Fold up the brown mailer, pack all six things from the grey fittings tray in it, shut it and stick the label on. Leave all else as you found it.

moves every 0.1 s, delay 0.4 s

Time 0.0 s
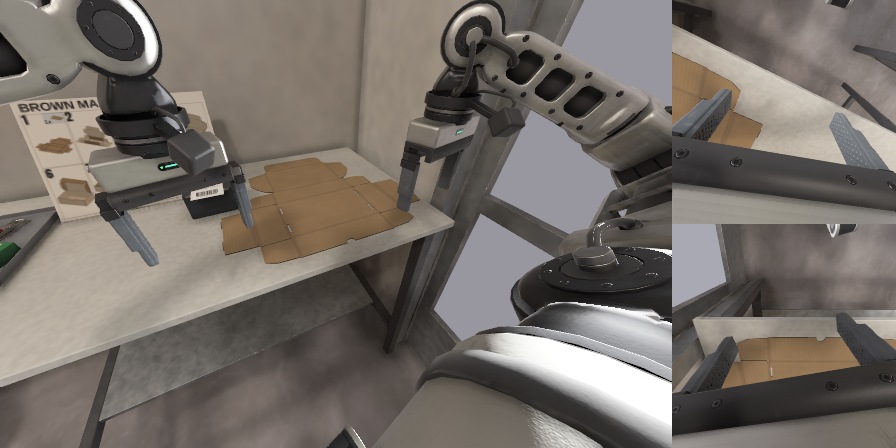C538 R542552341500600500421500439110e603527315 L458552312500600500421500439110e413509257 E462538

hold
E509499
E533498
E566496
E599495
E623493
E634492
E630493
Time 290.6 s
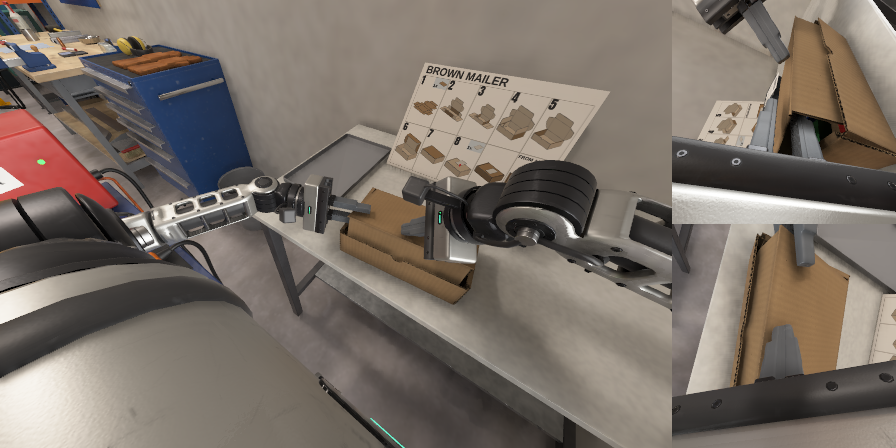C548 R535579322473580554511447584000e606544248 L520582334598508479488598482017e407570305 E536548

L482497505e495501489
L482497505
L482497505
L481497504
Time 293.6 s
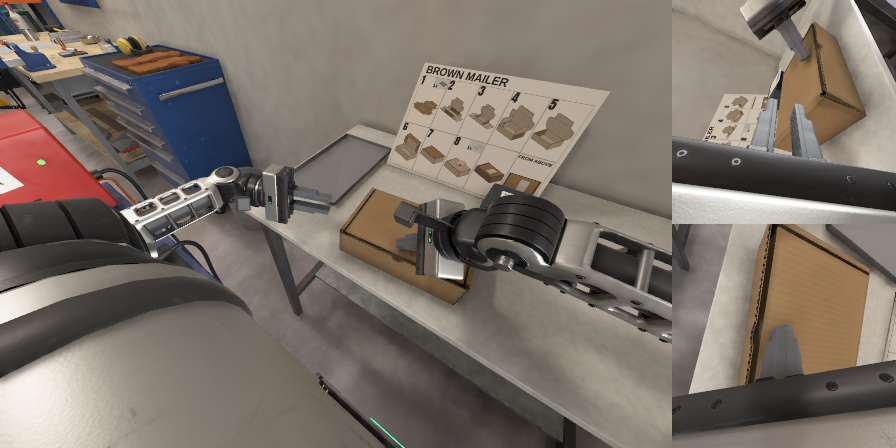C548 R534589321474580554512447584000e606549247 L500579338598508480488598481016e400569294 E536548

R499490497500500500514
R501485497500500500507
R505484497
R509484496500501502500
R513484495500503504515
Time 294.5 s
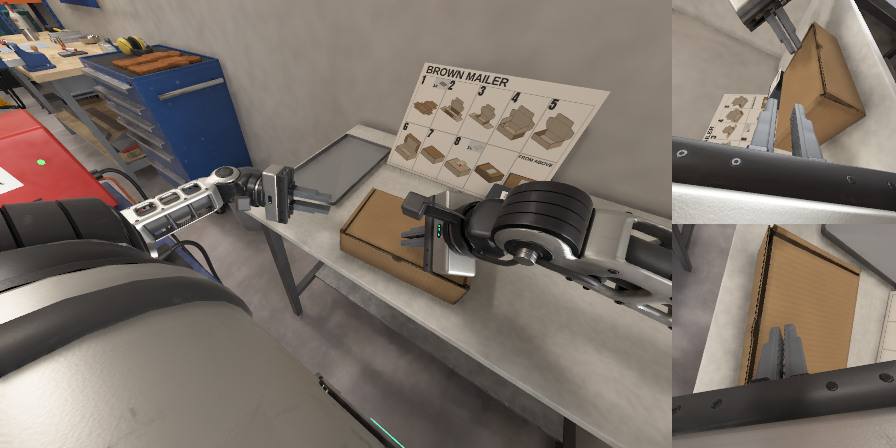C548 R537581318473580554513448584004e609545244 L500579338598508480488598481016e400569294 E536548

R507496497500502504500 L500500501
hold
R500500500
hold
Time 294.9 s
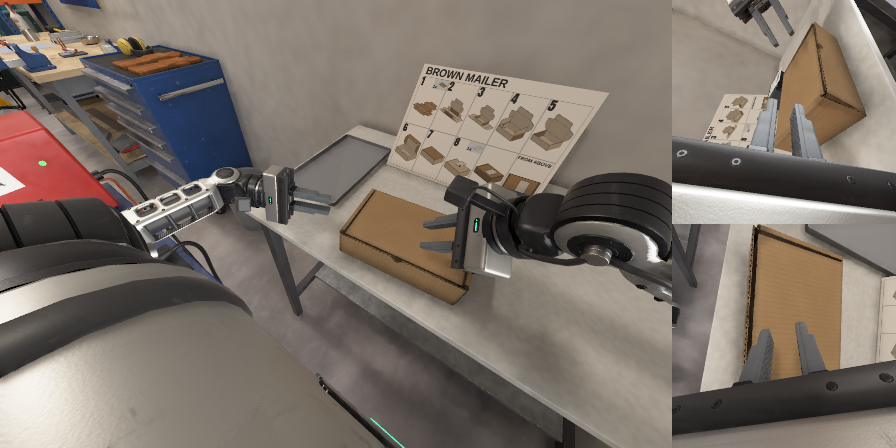C548 R544576316468577556525450583026e614545236 L500579338598508479488598481016e400569294 E536548

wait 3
R498501499499501503500
R494501498498501507500e502500497
R490502496497502512500e503499495
R487501495495504518500e504500493
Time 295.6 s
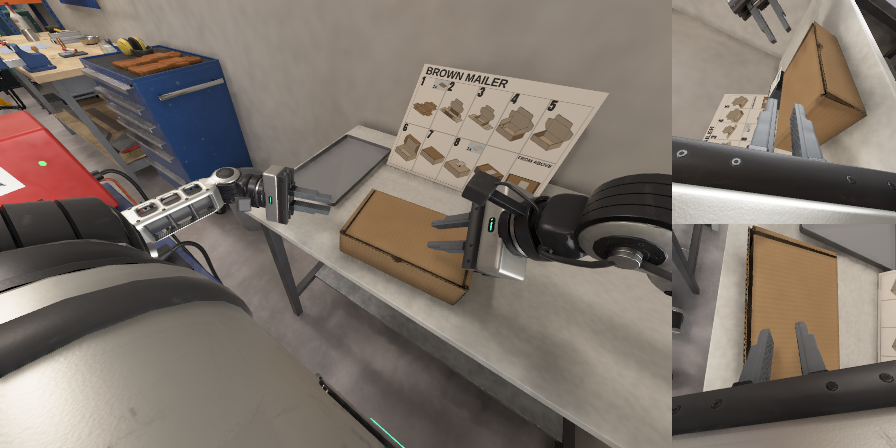C548 R545575315467576556528451583026e614545235 L500579339598508480488598481016e401569294 E536548

R485500494493506523500e504502491
R485496495492509528500e504502488
R485493496490511532500e505502486
R489490498489513535500e505502485
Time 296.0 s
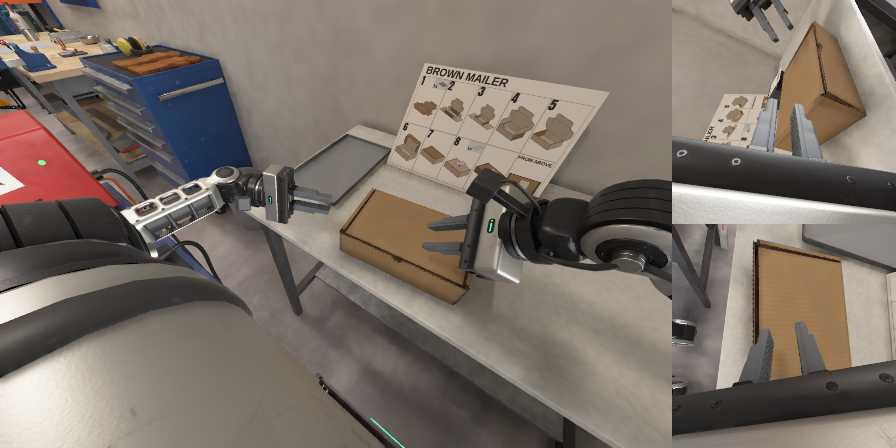C548 R541575314456572554538460584026e615544233 L500578339598508480488598481016e400569294 E536548

R495487503488517538500e505503484
R504483508487520541500e505502482
R515482512487523543500e505502481
R527484516487526543500e505502481
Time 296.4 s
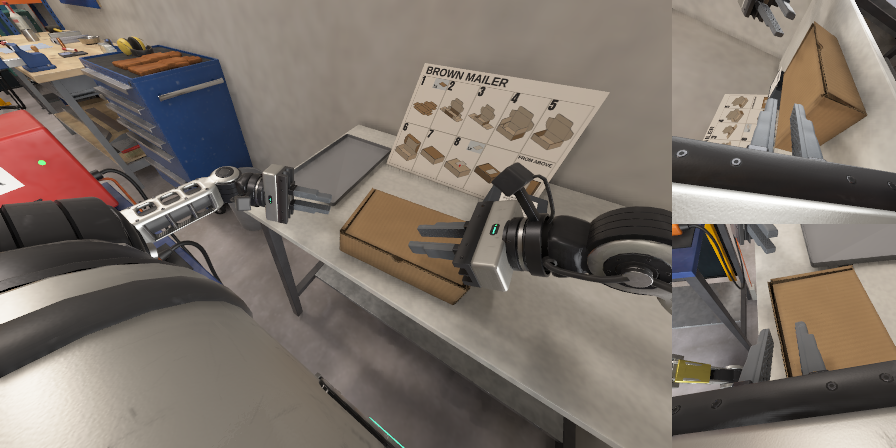C548 R535573312435554554562495578026e617545227 L500579338598508480488598481016e400569294 E536548

R538488518487528542500
R548493518488529541500
R557499516489531539500
R563506512490531535500
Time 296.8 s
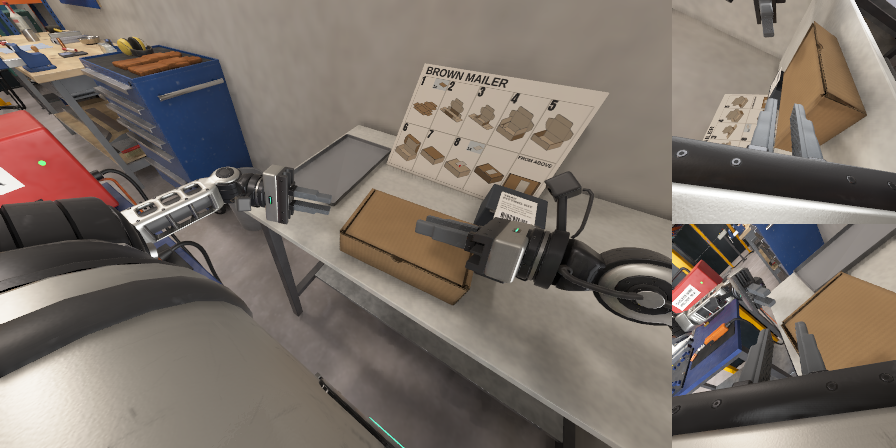C548 R541565317432523570569551551026e619546220 L500579339598508480488598481016e400569294 E536548

R566512507491531531500e502499484
R564517500493530528500e501499485
R560518495495527524500
R552519492496524519500e501499489
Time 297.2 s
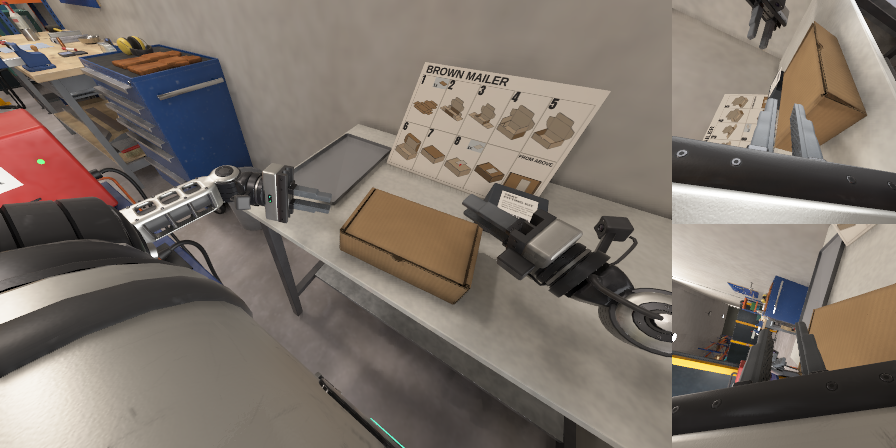C548 R564564323462505592541590513026e620546212 L500578339598508480488598481016e400569294 E536548

R543517491496520515500
R532512491497516511500 L500500500
R521509493498511507500e500499496
R511505496
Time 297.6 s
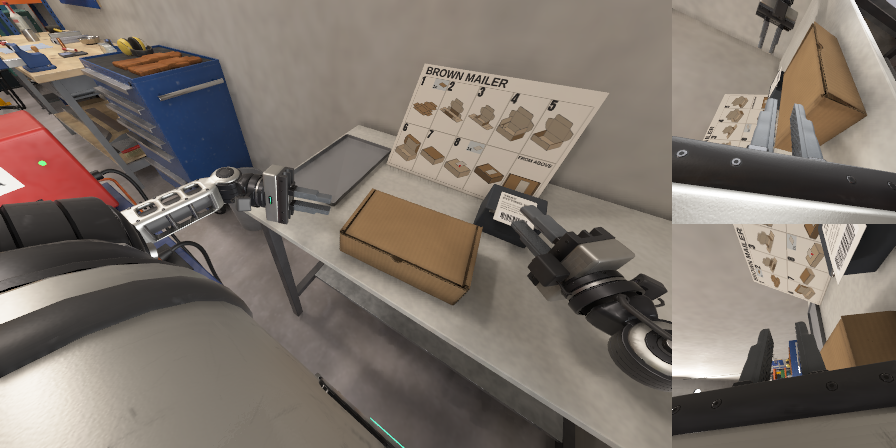C548 R590573322500506600507600494026e621547206 L500579338598508480488598481016e400569294 E536548

hold
hold
R499499500500500500500
hold
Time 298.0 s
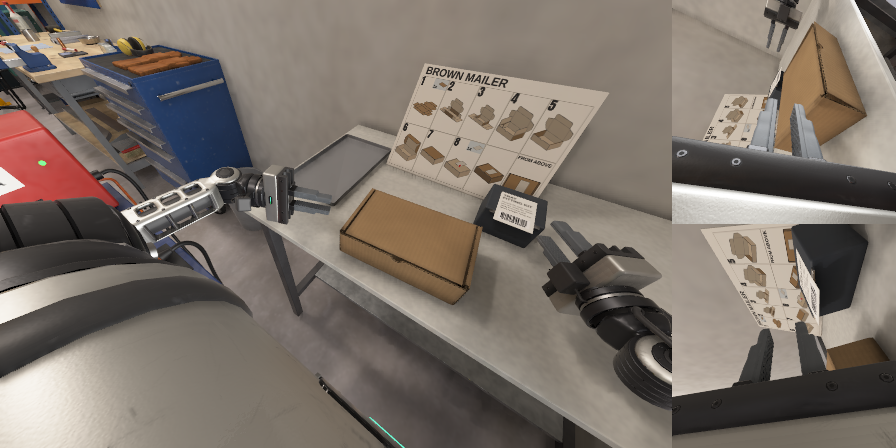C548 R600577319515509598494599491026e621547204 L500579338598508480488598481016e401569294 E536548

R500502502 Le499504502
R501508504501500499500
R501513505502500499500
R502515506502500499500
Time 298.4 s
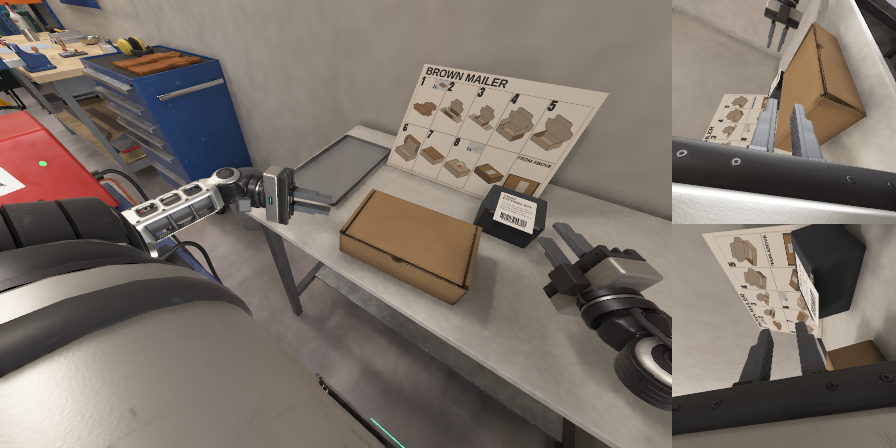C548 R600577318515510598494599491026e621547203 L500579338598508480488598481016e401569294 E536548

R502518507502500498500
R502518509502500498500
R503517510502500499500
R503513510
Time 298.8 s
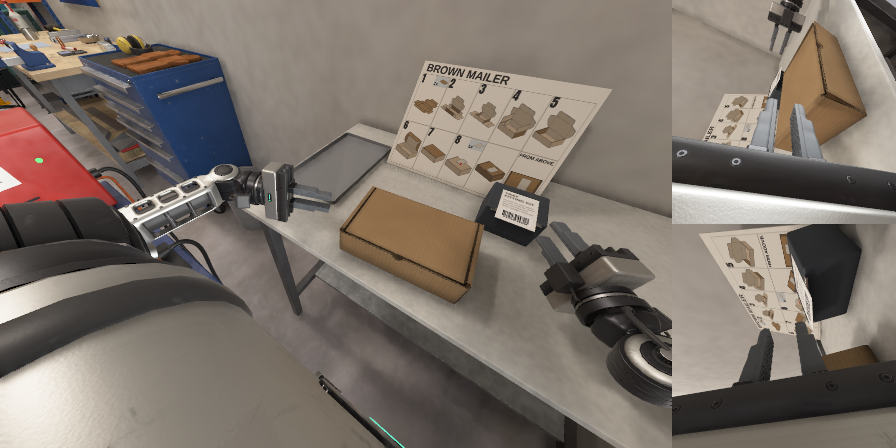C548 R600580321515507599495600493026e620550205 L500577338598508480488598481016e400568295 E536548

R502509510501500499500
R502505511
R501504512
R501502512
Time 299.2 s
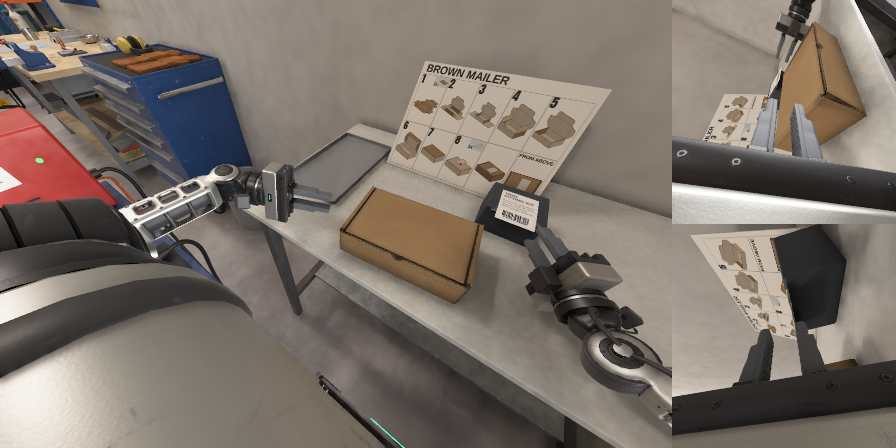C548 R601587325515504599497600496026e618555209 L500578338598508480488598481016e400568295 E536548

R501501512e498500512
R502500512
R502500510
R502500508
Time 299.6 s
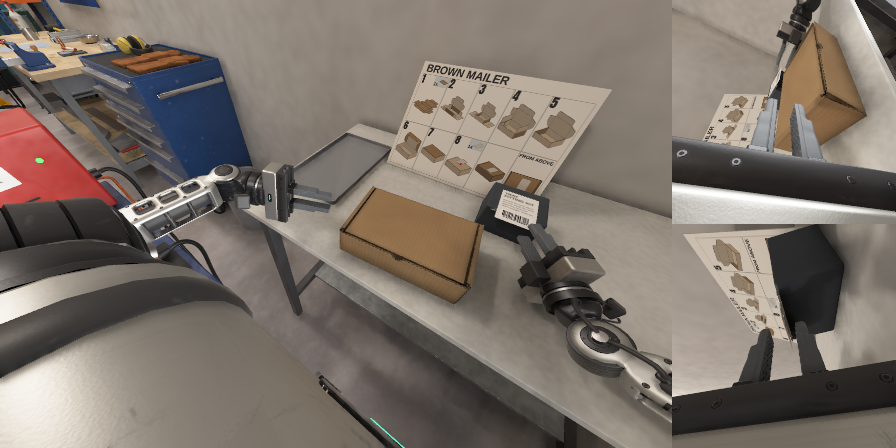C548 R602589330515504599498600497026e617557214 L500578338598508480488598481016e400568295 E536548

R501500505
R500500503
hold
hold
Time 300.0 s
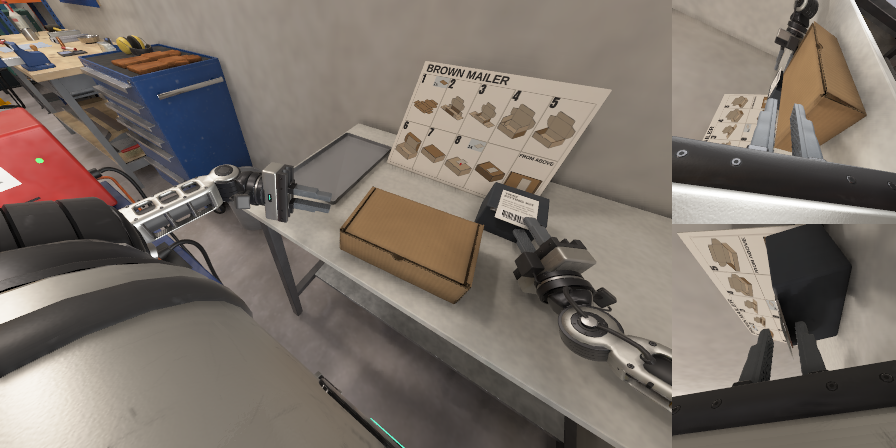C548 R603589334515504599498600497026e616557218 L500578338598508480488598481016e400569295 E536548

hold
hold
hold
R500500499
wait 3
R500500500501500500474
hold
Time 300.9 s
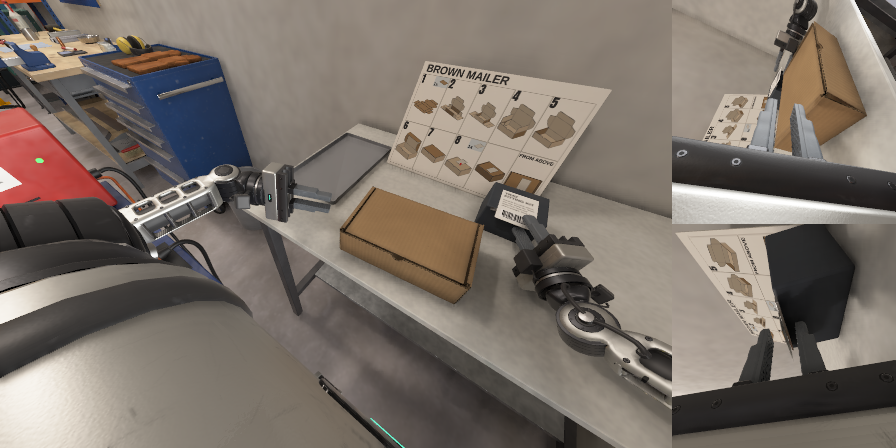C548 R603589335515504599498600497026e616558218 L500578338598508480488598481016e400569295 E536548

hold
hold
hold
hold
R499500499
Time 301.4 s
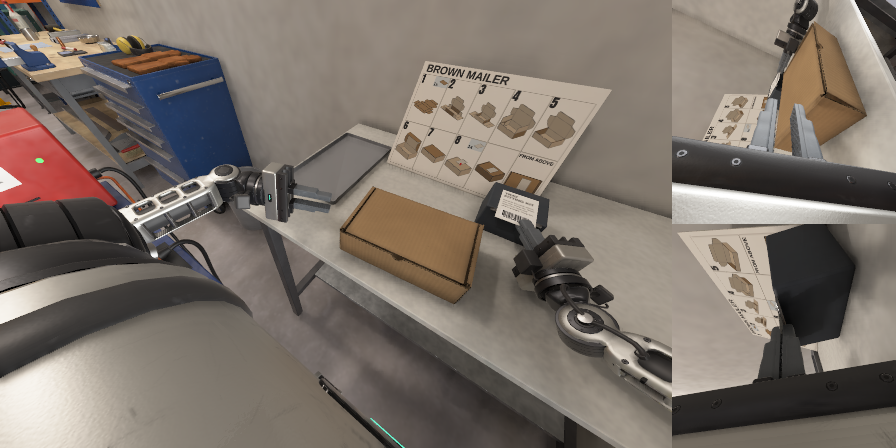C548 R603589335515503599498600498000e616558218 L500578338598508480488598481016e400569295 E536548

R499499498
R498497497
R497495495
R496493495
R496492496
R494490495
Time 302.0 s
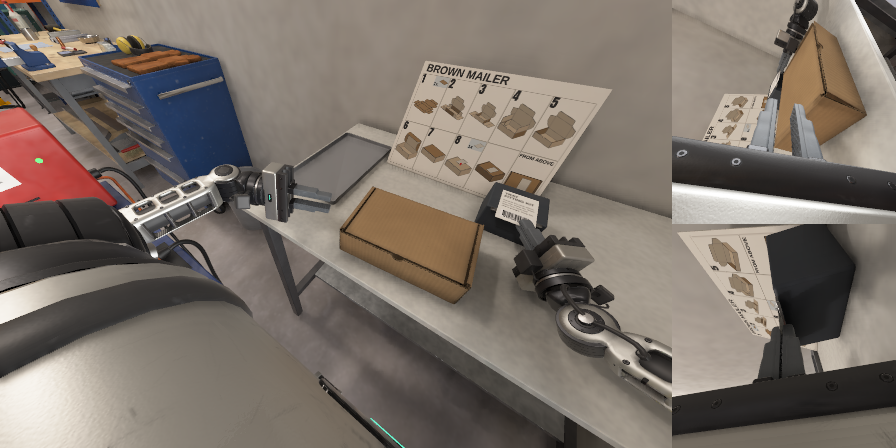C548 R602589334515503599498600497000e616558217 L500578338598508480488598481016e400569294 E536548

R493488494
R493489494
R495491495e503492499
R497495497
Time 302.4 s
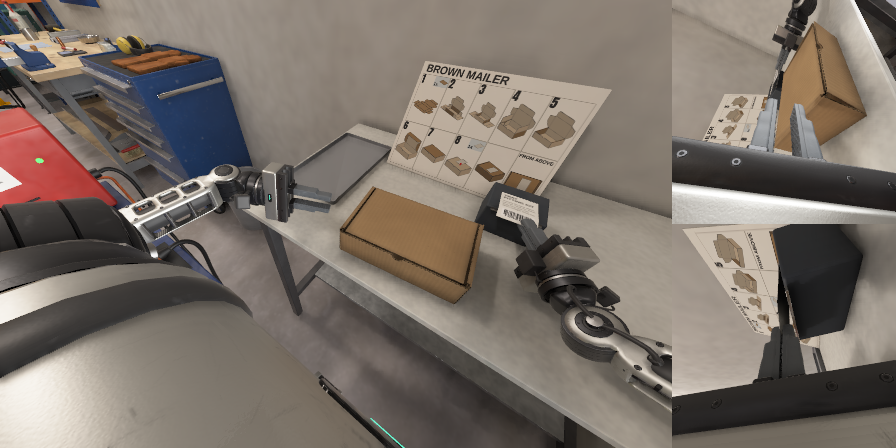C548 R601585332515503599498600497000e617556216 L500578338598508480488598481016e400569294 E536548

hold
hold
hold
R498494499 L504498503501501502505
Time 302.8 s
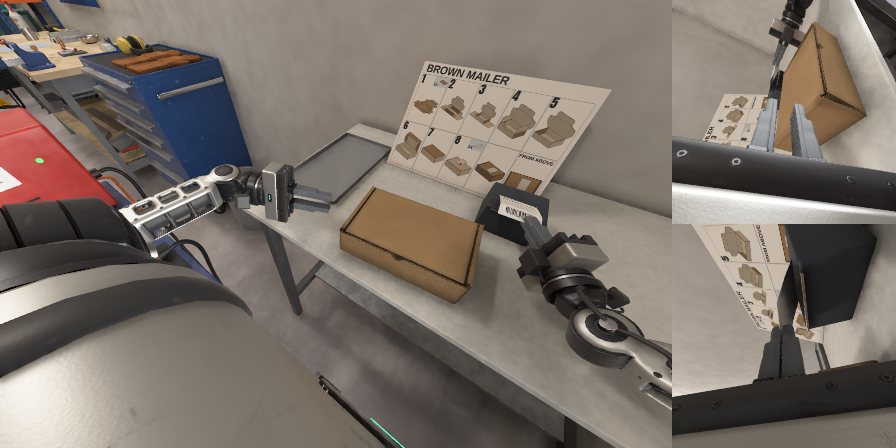C548 R598581330515503599498600497000e618553215 L500578338598508480488598481016e400569295 E536548

R495487497 L508495507502502504503
R493482495 L512493511503502506500
R491480494 L514493513504502507500
R489479495 L516492514504502508500
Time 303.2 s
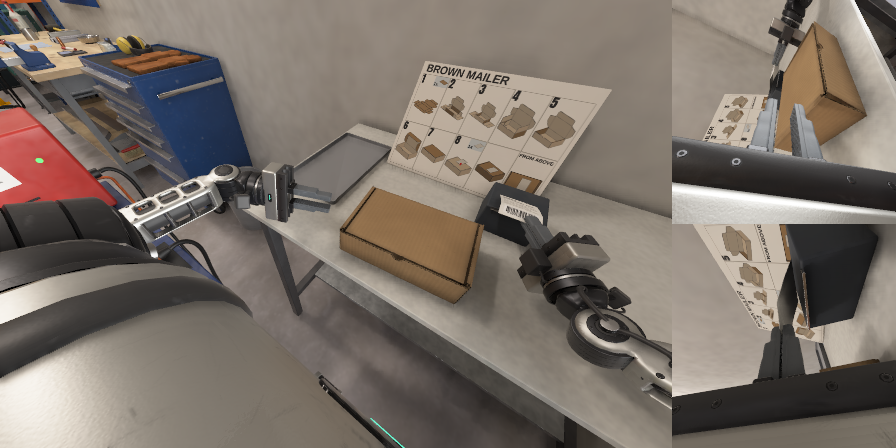C548 R598581330515503599498600497000e618553214 L501577339597509479487597482021e400568296 E536548

R488481495 L517491514505503509500
R488486494 L518491514505503510500
R487491493 L517491515505503511504
R484494493 L517493514506503511500
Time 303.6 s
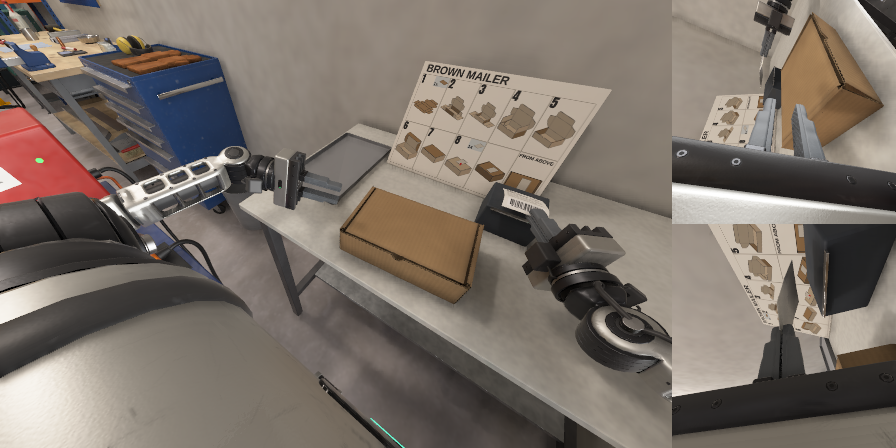C548 R594572327515503599498600497000e620549213 L507574344595520476477596488019e403562307 E536548

R480496494 L516495512506503511500
R477497494500499500500e499499508 L515496509506503511500
R475498493499498500500 L513497505506503511505
R473498494 L512500502506504512500
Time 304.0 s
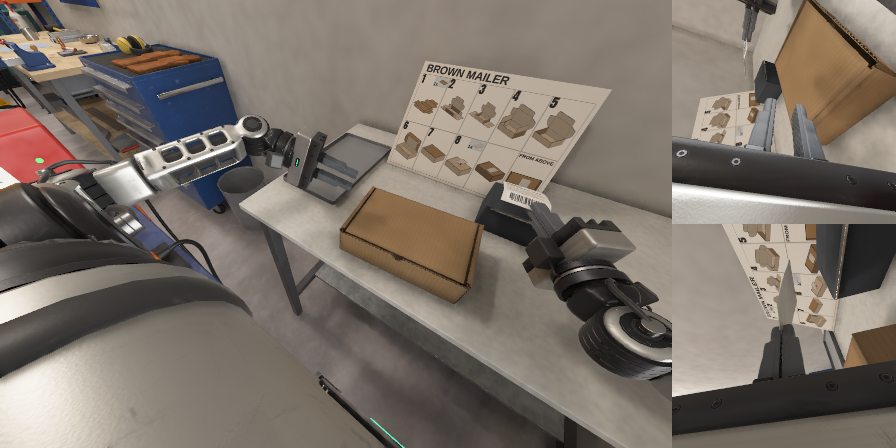C548 R588568325516503599498600497000e620548213 L514571350589536474462592497019e409556319 E536548

R472499494500499500500 L512501500506504512500
R471499496500499500500 L512501500507504513500
R472499496500498501500 L511502499508505515500
R474500497 L512502500508505516505
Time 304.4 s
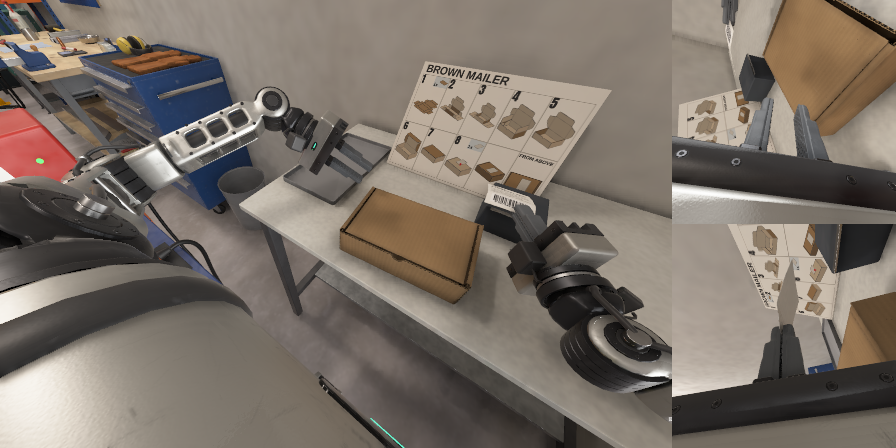C548 R578567322514504599498600497000e619549217 L520570352580553473447584507024e418556326 E536548

R476500497500499500500e494505517 L513503500508505516503
R476500498500499500500 L512504499508505516500
R476501498499498500500 L511504499508505516500
R476502499 L510503498508505515500
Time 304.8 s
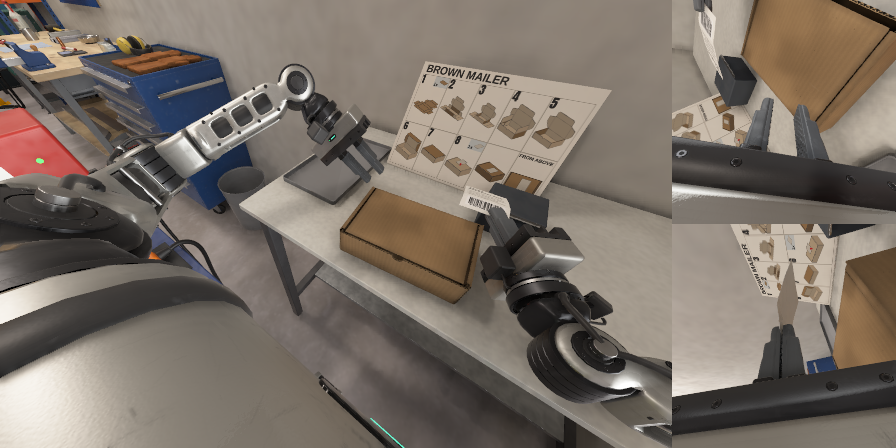C548 R566567320512504599497600496000e617552223 L525571352565572475431570520029e429555333 E536548

R476502499500499500500 L509503498508505514500
R477502499500499500500 L507503498507504512500
R479501500 L506502498505503511505
R484501500500499500500 L505502498504502509500
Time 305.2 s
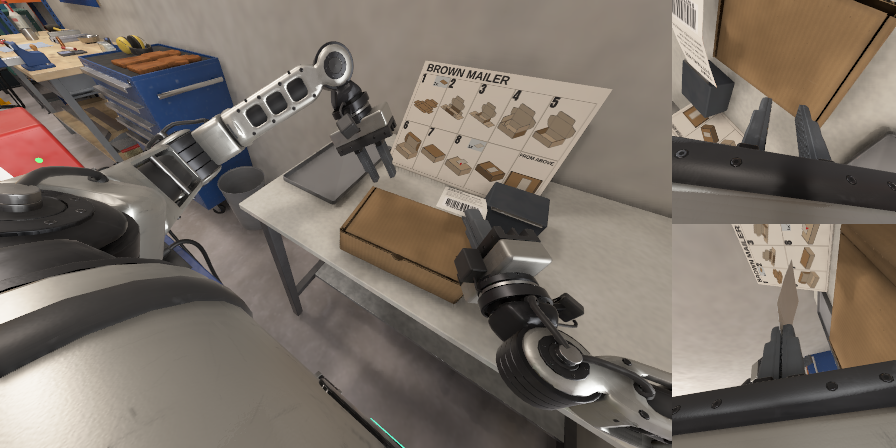C548 R556567319510505599498600496000e613555230 L530572352545587481419549533027e443552339 E536548

R489501500 L504501499503502506497
R494501500 L502500499
hold
hold
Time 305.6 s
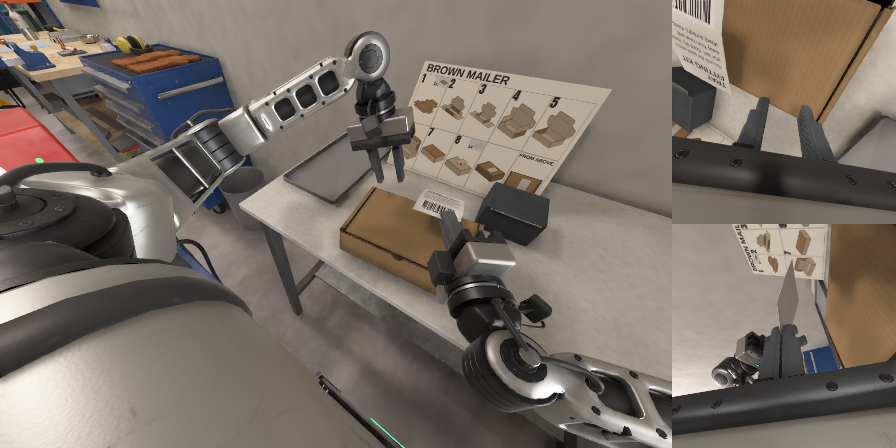C548 R547567319509505600498600496000e608559237 L533573351529595486414532540032e452549341 E536548

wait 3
R500503500 L503501499501500501500
R500506499e500499500 L505501497502501503500
R500509499 L508501495502501504500
R499511499499500501500 L509501494502501505500
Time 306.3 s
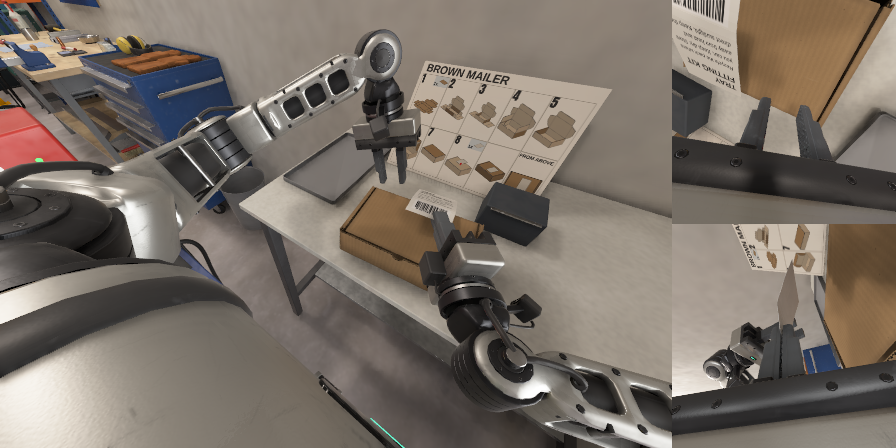C548 R545567319508505600498600496000e607560238 L533573351527595487414530542030e454549342 E536548

R499513500 L510503493502502505500
R500513500 L511504493503502505500
R500514499499500500500 L511504493503502505500e515491502
R500514498 L511504492503502506500e514486502
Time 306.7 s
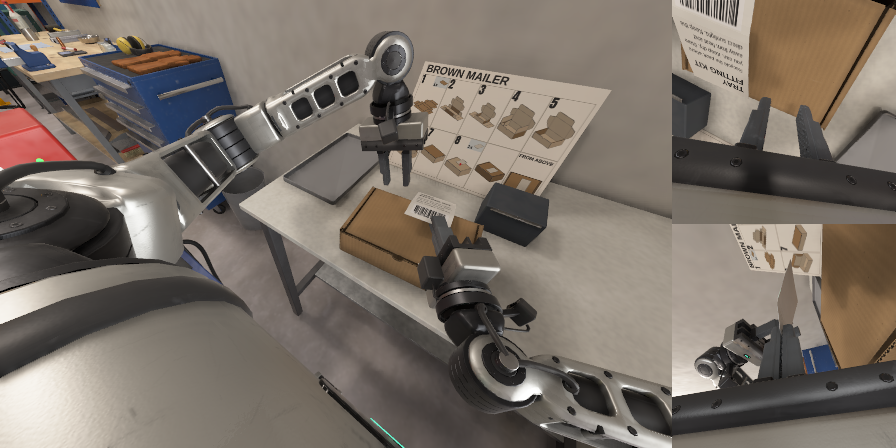C548 R545571319508505600497600495000e607561237 L536574349522597490413524544030e459548342 E536548

R500512499499500501500 L511503492503501505500
R500510500499500501500 L512504492502501504500
R500510500498500501500 L512506493502502504500
R499508499497500501500 L512506493502502504500
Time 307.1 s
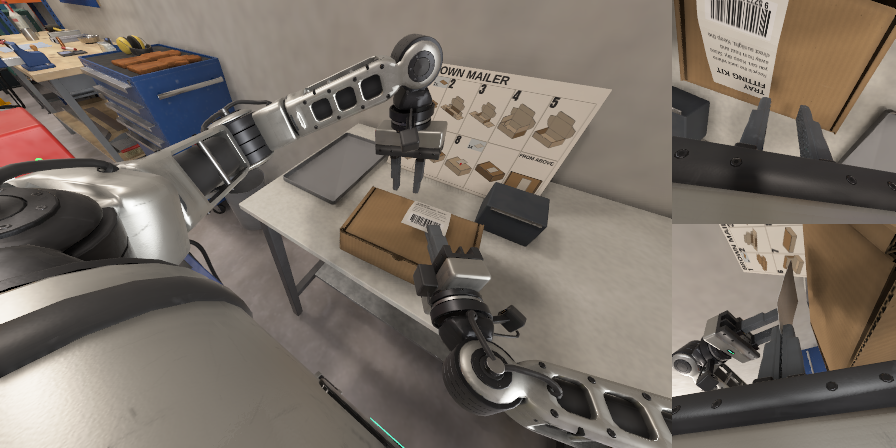C548 R545577319508506599497600494000e606563236 L541576346513599493413515547030e465545342 E536548

R499507499497500502500 L513508493502501504500e517494498
R499506499496500502500 L513510493502501504500e516490499
R500506498496500502500 L512509493502501504500
R500505498496500502500 L511508493502501503500
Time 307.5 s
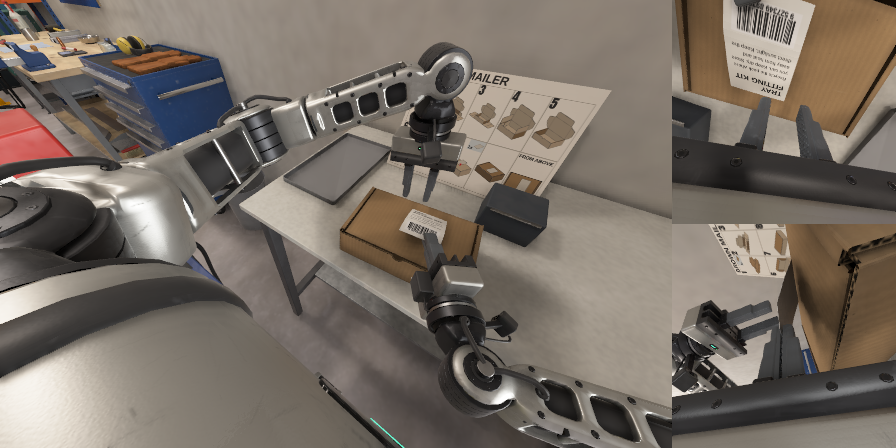C548 R545581318508509599495599491000e606565235 L546578342507600496413508549030e473544341 E536548

R500503499497500502500 L509506494501501502500
R499502499497500502500 L506506496
L503504498501500501500
hold
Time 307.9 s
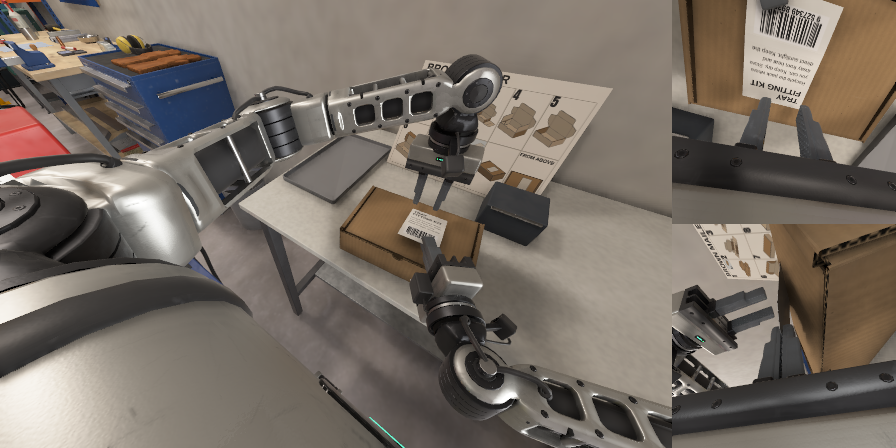C548 R545583318508515599492599486000e606565235 L551581339501600499414501551030e480541340 E536548

hold
hold
L500503500
L500506500
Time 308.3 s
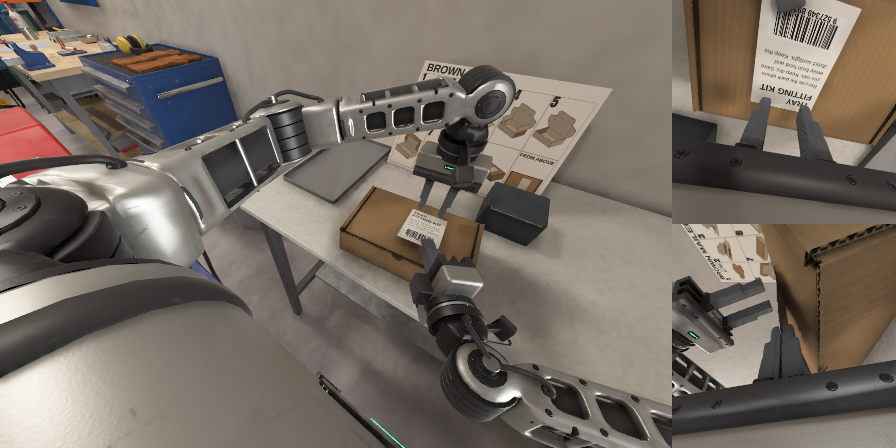C548 R545584318508518598490598483000e606565235 L553583338500600500414500551030e482542340 E536548

L499509500
L499509500
L500509499
L500508499
L500506499
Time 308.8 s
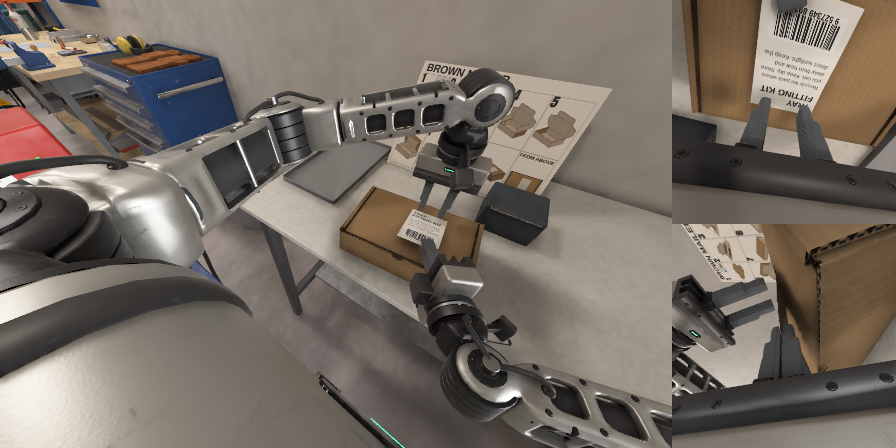C548 R545584318508518598490598483000e606565235 L553585338500600500414500551030e482543339 E536548

L500504500
L500503500
L500503500
L500503500
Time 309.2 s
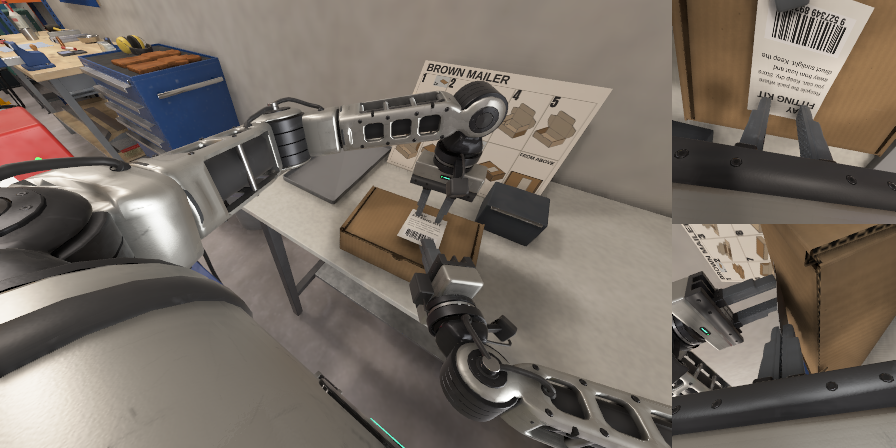C548 R545584318508518598490598483000e606565235 L553588338500600500414500551030e481544339 E536548

L500504500
hold
hold
R500500500500499500514
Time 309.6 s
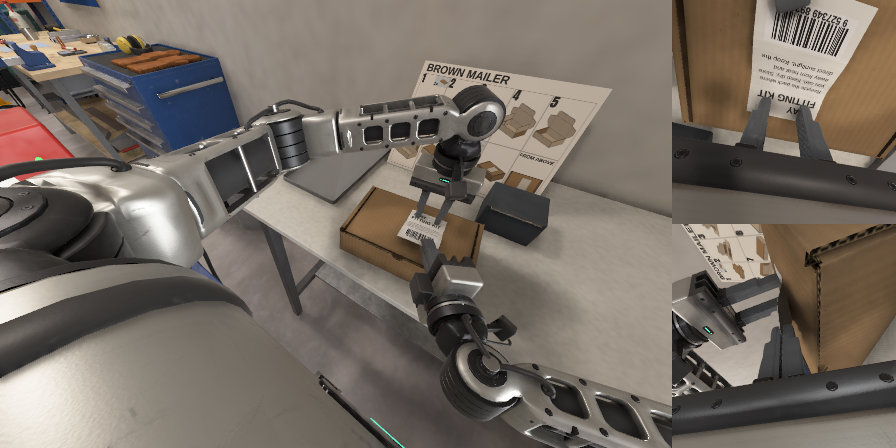C548 R545584318508518598490598483000e606565235 L553589338500600501414500551030e481545339 E536548

R500500500500499500509
hold
hold
hold
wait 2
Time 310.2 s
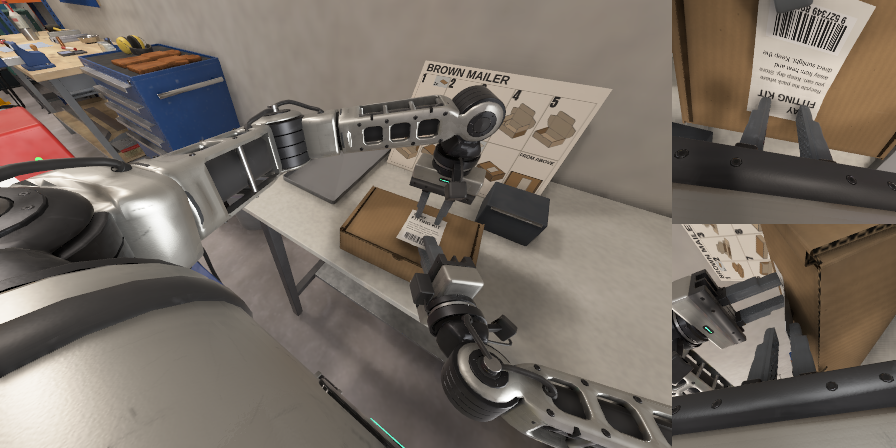C548 R545584318507517598490598483009e606565235 L553589338500600501414500551029e481545339 E536548

R500500496e500498500
R500500492
R500499488
R500499485
R502497485
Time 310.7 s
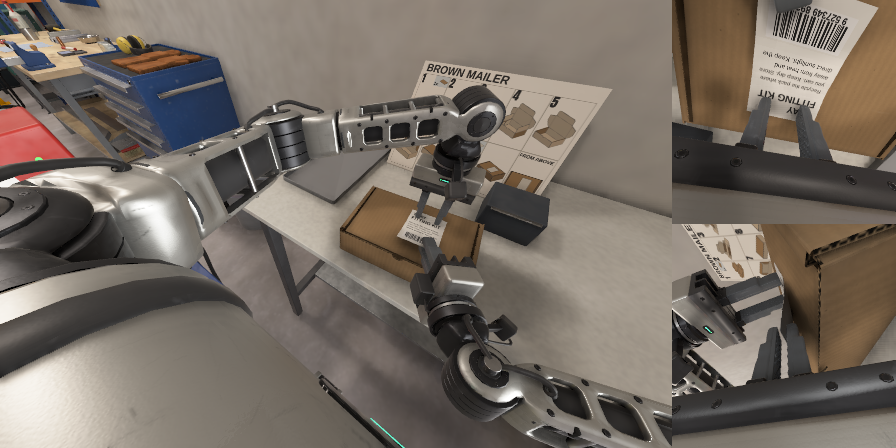C548 R545584317507517598490598483009e606564235 L553589338500600501414500551029e481545339 E536548

R505497486500500500507
R508497486501499500500
R512497486502497499511
R516496485503495499500e518483472
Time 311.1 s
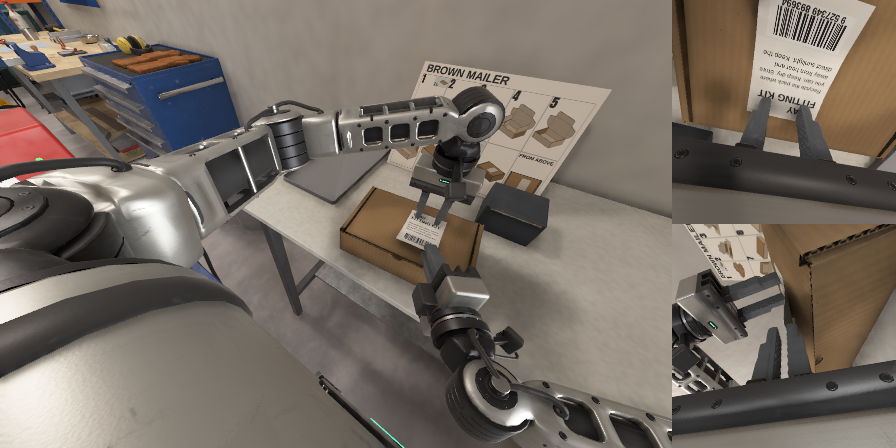C548 R545583312507518598490598483009e608565231 L553589338500600501414500551029e481545339 E536548

R520495484504493499509
R521494484504493498500
R522494485504493498513
R526493487505493499500
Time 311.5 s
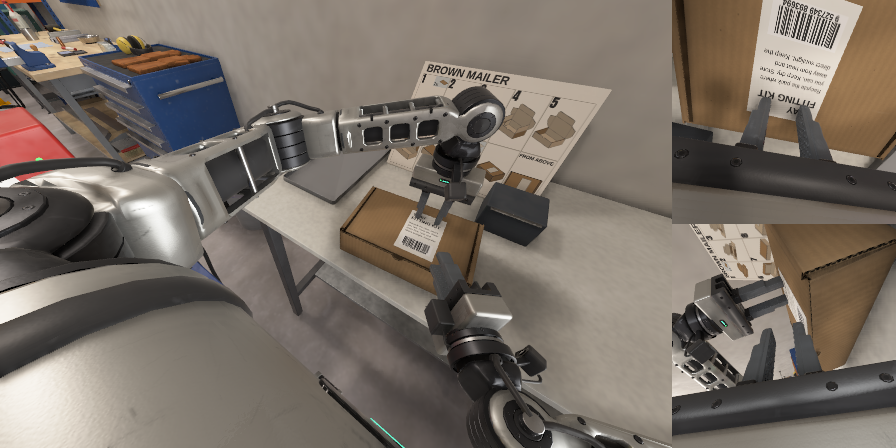C548 R549582305504516599492598485021e613561222 L553589338500600501414500551029e481545339 E536548

R531493487505492499512
R533493487504492498500
R533493487504492498513e499476456
R531493489504493499500
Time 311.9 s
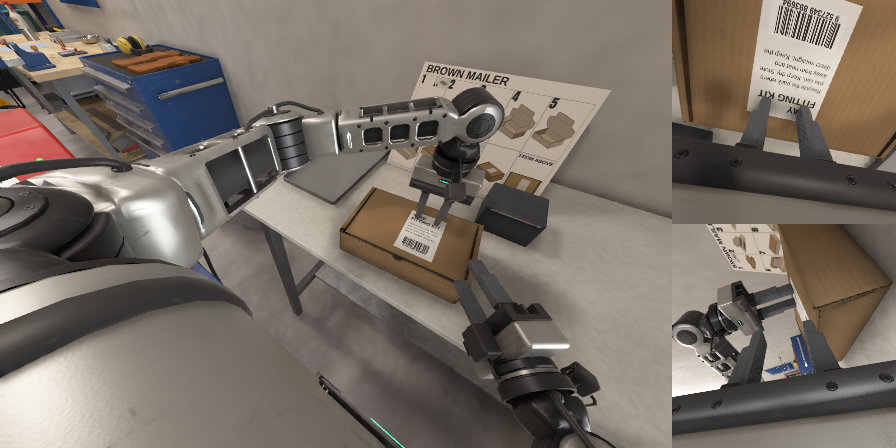C548 R558579299494509599495599490043e619552204 L553589338500600501414500551029e481545339 E536548

R529494492503494499512
R523495494502495499500
R516496495502496499500
R508498498
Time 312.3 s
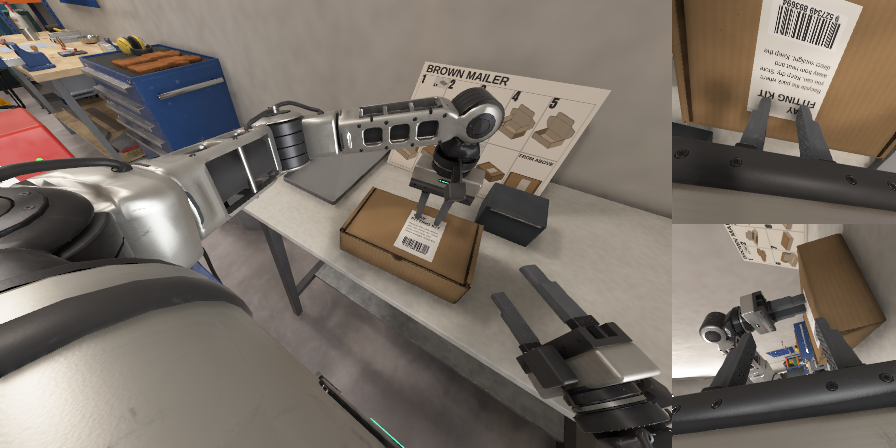C548 R571576293483503599499600497068e619542185 L553589338500600501414500551029e481545339 E536548

R503499500
hold
R500500500
L500503500
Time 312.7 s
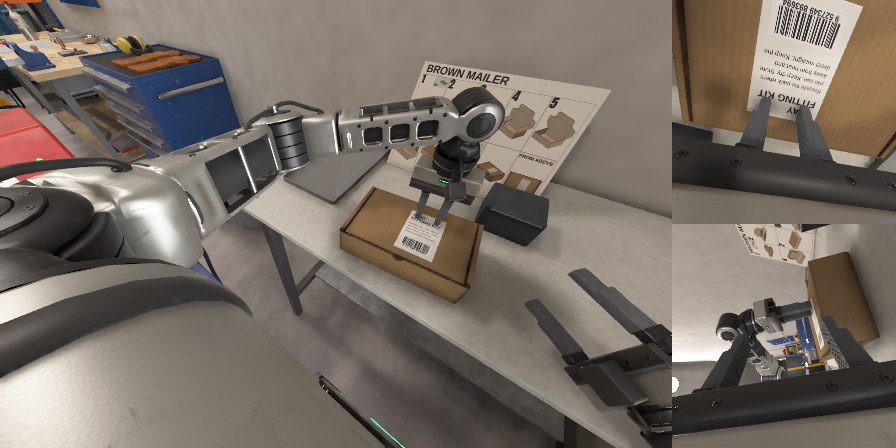C548 R580574290477500597500600500080e618539178 L553589338500600501414500551029e481545339 E536548

L499499499
L498496498
L496494493
L493495489
L492499487
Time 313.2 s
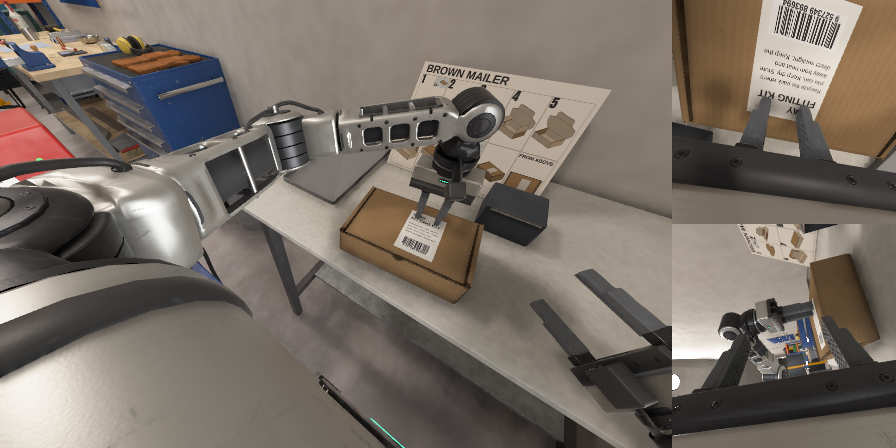C548 R580574290477500597500600500080e618539178 L553589338500600501414500551030e481545339 E536548

L493503487
L495506491
L498507495
L499505499
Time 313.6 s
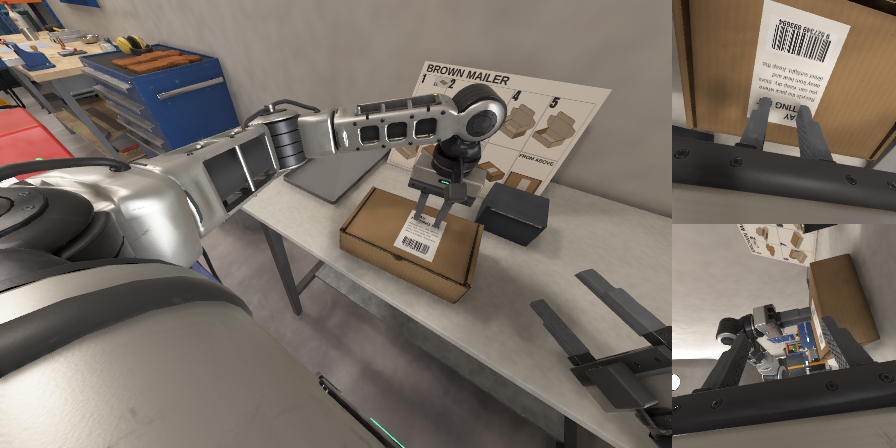C548 R580574290477500597500600500080e618539178 L550587334500600501414500551030e479545340 E536548

hold
hold
hold
L500498499
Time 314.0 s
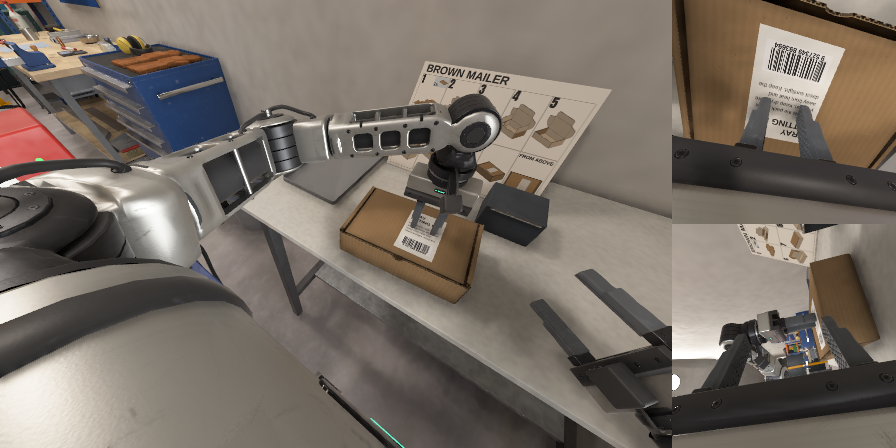C548 R580574290477500597500600500080e618539178 L549589331500600501414500551030e478547340 E536548

L499495497
L496494493
L493495490
L492499488
L493503488
L496507492
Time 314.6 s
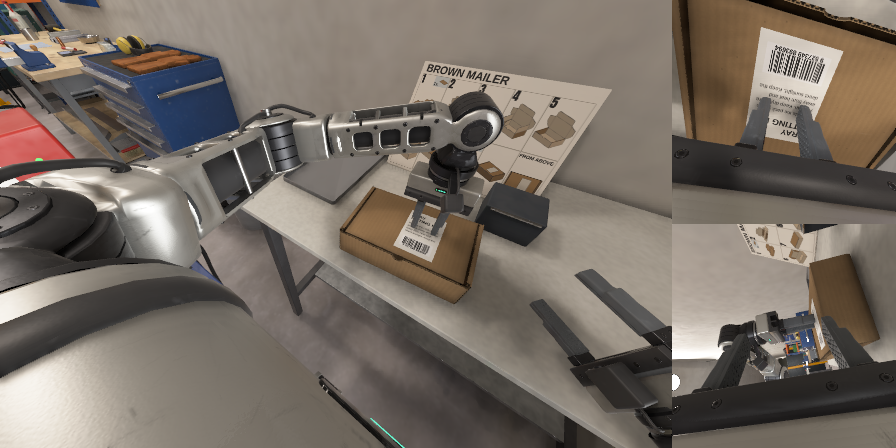C548 R580574290477500597500600500080e617539178 L548588330500600500414500551030e478546340 E536548

L498509496
hold
hold
hold
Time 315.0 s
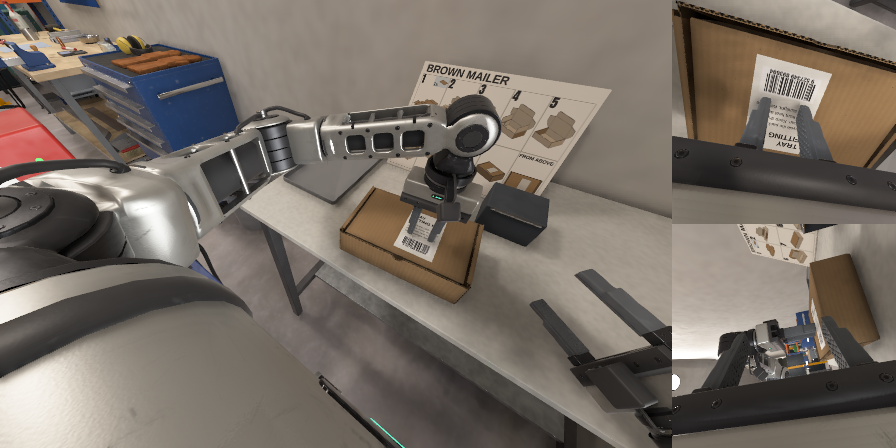C548 R580574290477500597500600500080e618539178 L545589325500600501414500551030e476547340 E536548

L500502499
L499499499
L498495497
L496493494e498493502
L495494490e497489503
L493499488e495490503
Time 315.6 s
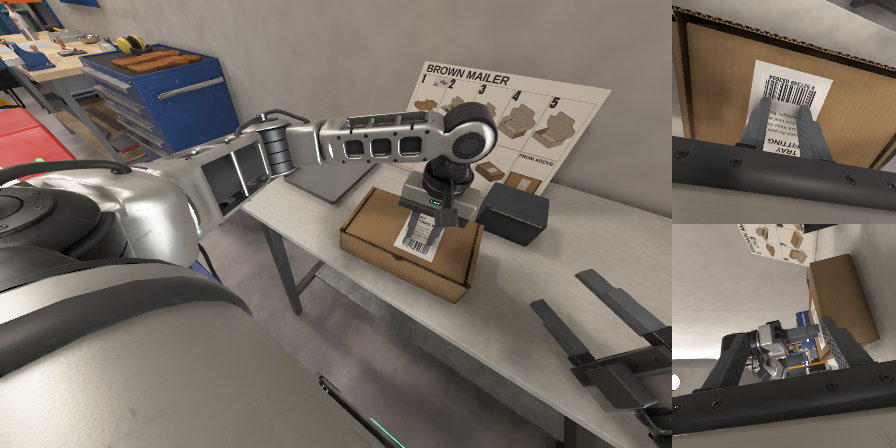C548 R580574290477500597500600500080e618539178 L545590325500600500414500551030e476548340 E536548

L493503488
L495507491
L498509496
L499506499
